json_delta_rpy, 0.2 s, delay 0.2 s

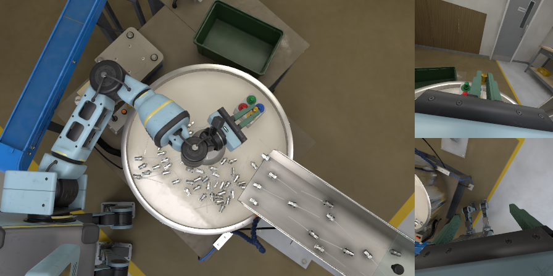R 395 -176 283, 0 0 -100, 0 -100 0, 110. L 620 496 174, 76 62 -19, 63 -78 0, 12. Base. Camera 498 290 1042, 0 14 -99, 100 5 0

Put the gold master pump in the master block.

{"left": {"position": {"x": 0.0, "y": 0.1, "z": -25.9}, "grip": 0.00}}
